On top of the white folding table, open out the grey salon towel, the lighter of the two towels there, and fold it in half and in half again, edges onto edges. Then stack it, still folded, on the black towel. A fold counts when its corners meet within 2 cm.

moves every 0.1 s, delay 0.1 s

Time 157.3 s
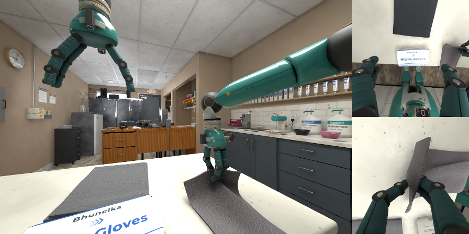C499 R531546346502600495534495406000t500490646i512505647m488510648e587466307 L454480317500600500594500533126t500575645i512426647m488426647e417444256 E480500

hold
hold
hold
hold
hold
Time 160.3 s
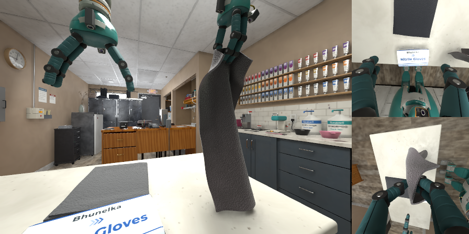C499 R534457334492597523533524409000t500490646i512505647m488509647e597432288 L454480317499600500594500533126t500575645i512426647m488426647e417444256 E480500

R485497538507500502500
R484499540507500502500
R484501541506500502500
R484501541507500502500
R484502541507501502500
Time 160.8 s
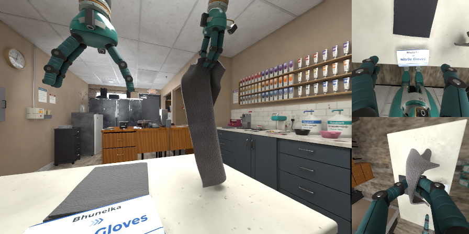C499 R526453355488593533532536412000t500490646i512505647m488509647e585432294 L454480317499600500594500533126t500575645i512426647m488426647e417444256 E480500

R485502540507501503500
R487502535506500502500
R489501528505500502500
R492501520504500501500
R495501513503500501500
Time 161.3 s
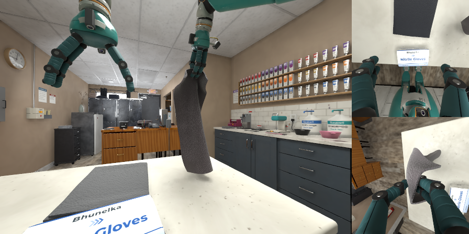C499 R518454375484589543530546416000t500490646i512505647m488509647e571434299 L454480317499600500594500533126t500575645i512426647m488426647e417444256 E480500

R497500507
hold
R500500500
hold
hold
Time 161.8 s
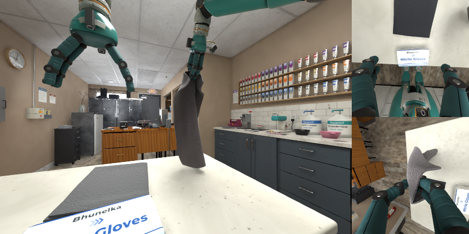C499 R516454379484588545530548417000t500490646i512505647m488509647e568435300 L454480317499600500594500533126t500575645i512426647m488426647e417444256 E480500

hold
hold
hold
hold
hold
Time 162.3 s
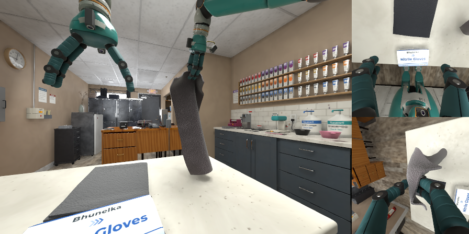C499 R516454379484588545530548417000t500490646i512505647m488509647e568435300 L454480317500600500594500533126t500575645i512426647m488426647e417444256 E480500

R501508498
R502518495
R503526493
R504530490e526507499
R505531486e527506497
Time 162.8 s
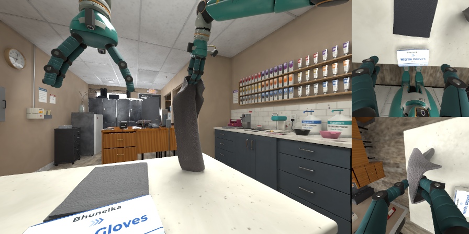C499 R517461377484588545530548417000t500490646i512505647m488509647e574438300 L454480317500600500594500533126t500575645i512426647m488426647e417444256 E480500

R506529482499499499500
R508526479
R509527478498500499500
R508525477
R508525476498500500500
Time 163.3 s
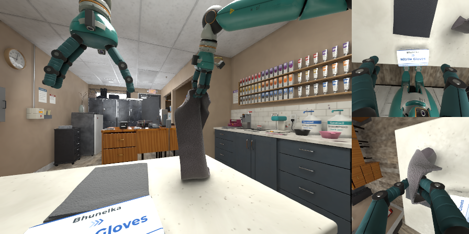C500 R520477365485588544530547417000t500490646i512505647m488509647e588441296 L454480316500600500594500533126t500575645i512426647m488426647e416445255 E480500

R509525476498500500500
R509525476498500499500
R509525476497500499500
R508524476497500499500
R509524476497500499500
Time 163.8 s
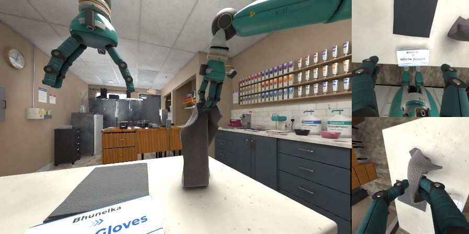C500 R525491352486590541531543415000t500490646i512505647m488509647e599445293 L454480316500600500594500533126t500575645i512426647m488426647e416445255 E480500

R509524475496500499500
R509524475496500499500e512503493
R509524475497500499500e512501492
R509523476497500499500
R509525476496500499500
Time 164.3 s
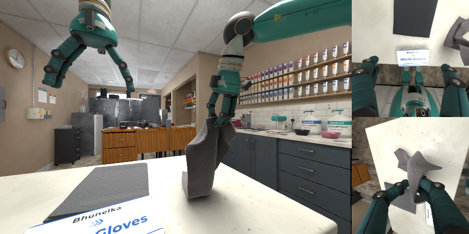C500 R530505338487593536531538413000t500490646i512505647m488509647e606447289 L454480315500600500594500533126t500575645i512426647m488426647e416445255 E480500

R509524476496500499500
R509525476496500498500
R508526476495499498500
R508526476494499498500
R509526477495500498500
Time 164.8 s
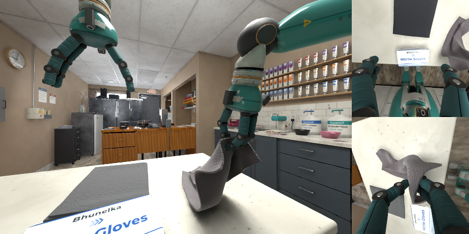C499 R536518326490595529533530411000t500490646i512505647m488509647e612450288 L454480317500600500594500533126t500575645i512426647m488426647e417444256 E480500

R508525478495500498500
R507521480495500499500
R506517484496500499500
R504512489
R502508493499500499500
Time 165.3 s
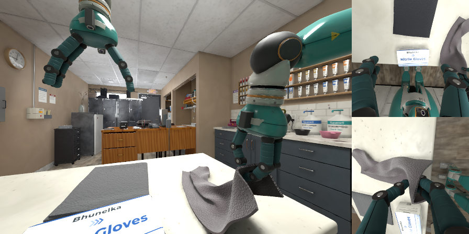C499 R540531314493598520534521408000t500490646i512505647m488509648e614454288 L454480317500600500594500533126t500575645i512426647m488426647e417444256 E480500

R501504496
R501502498499500500500
R500500500
hold
hold
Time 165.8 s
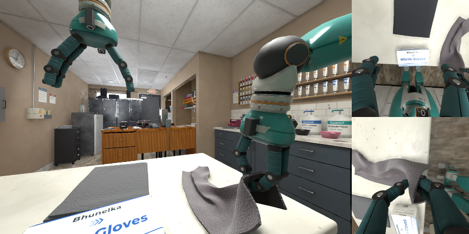C499 R541533312493598519534520408000t500490646i512505647m488509648e615455288 L454480317500600500594500533126t500575645i512426647m488426647e417444256 E480500

hold
hold
hold
hold
hold
